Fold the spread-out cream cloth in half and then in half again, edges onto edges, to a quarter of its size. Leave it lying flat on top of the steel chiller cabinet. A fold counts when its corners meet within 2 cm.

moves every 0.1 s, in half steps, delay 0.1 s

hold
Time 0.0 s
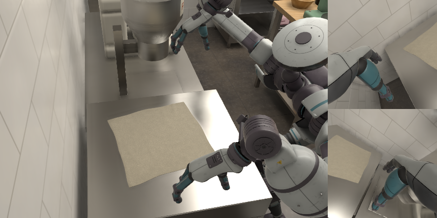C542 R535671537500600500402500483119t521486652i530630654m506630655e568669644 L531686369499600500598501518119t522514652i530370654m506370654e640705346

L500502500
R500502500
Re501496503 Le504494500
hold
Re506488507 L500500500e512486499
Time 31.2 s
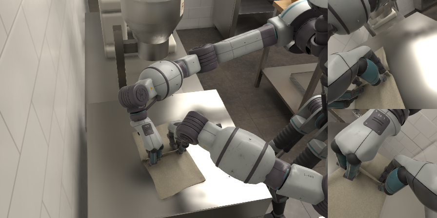C542 R493726430499600500542500409001t522543653i530565654m506564654e548684535 L519725442499600500542500409001t521458653i529436654m506438654e623684362

Rt500506500i500495500m500496500 Li501504500
Rt500506498i500497499m500499499 Lt501490498i500504499m500502499
Rt501516495i500491496m500495497 Lt502480494i499509495m500505497
Rt502526491i499485494m501491496 Lt503473491i499514493m501508496
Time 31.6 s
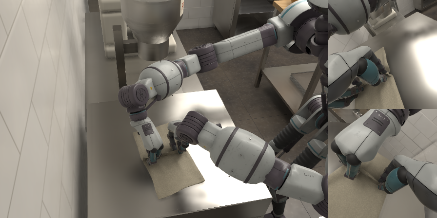C542 R493726430499600500542500409000t522544654i530563654m506562654e548684535 L519725442499600500542500409000t521457653i530438654m506439654e623684362

Rt502528490i499483493 Lm501508496
hold
Rm500492496
hold
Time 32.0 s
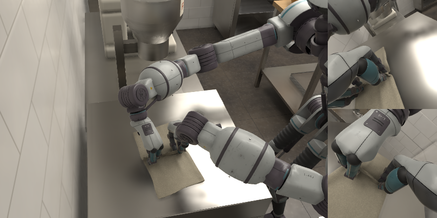C542 R493726430499600500542500409000t522544654i530563655m506561654e548684535 L519725442499600500542500409000t521456653i531438654m506439654e623684362

hold
hold
R493496506 L496496505503500497500
R491470516 L494472513
R488440526502502501500 L490440522504500500500
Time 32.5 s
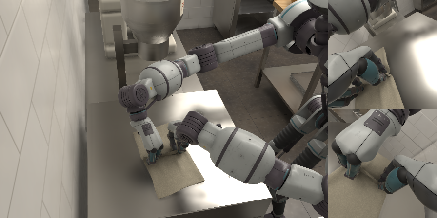C542 R493725430499600500542501409000t522545654i530563655m505560654e547684537 L519724442500600501542501409000t521455653i531438654m506439654e622684362

R491418533i498483493 L493418530504500502500t503476491
R495412535503500499500 L498414534505500502500e477470507
R494420537503500499500 L496420533e476470509
R489432539504500500500i501482492m502493496 L491432535506500501500e473476512
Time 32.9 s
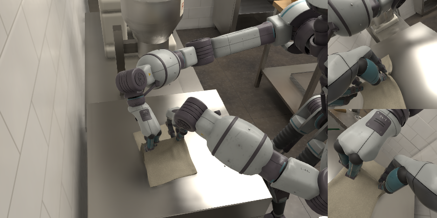C542 R491709437499600502542502409000t521545654i527563655m505559654e545675542 L517708448499600504542504409000t521455653i531438654m506439654e618678364

R485442544 L487440543506500501500
R485446553504500500500t504528490 L488446552506500501500
R485442561504500502500 L488442560505500502500
R486444564504500502500 L489446563505500502500
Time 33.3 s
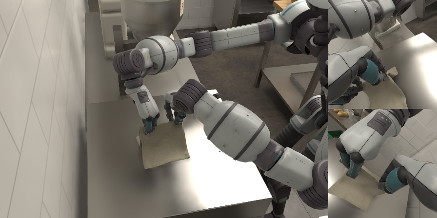C542 R489696446498600504541504409000t521545654i525564655m507559654e543669549 L515695457498600508542508410000t521455653i531438654m506439654e611675368

R487452562 L491454559505500502500
R488464552504500500500 L491464549e471486520
R489474539 L492474538504500502500e478486514
R493486521 L495486520
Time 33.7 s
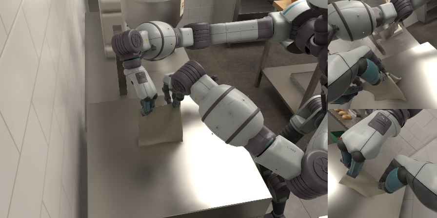C542 R487686458497600506541507409000t521545654i526564655m507560654e541665556 L513686469497599511542511410000t521455653i531438654m506439654e605672372

L499496506
R500500500
hold
L500504500
